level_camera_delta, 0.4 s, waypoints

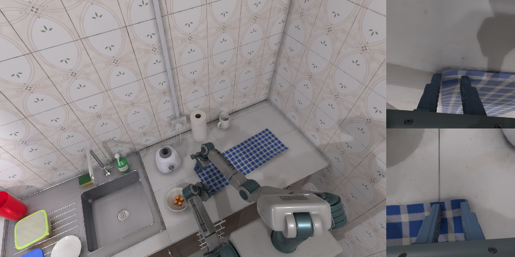R -77 1359 742, -37 91 -20, -47 0 88, 26. L 7 1358 580, 57 76 31, -47 0 88, 26. Camera 2236, -6 77 63, 100 8 0

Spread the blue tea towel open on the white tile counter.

R502502496499501500491 L498502503500500500492
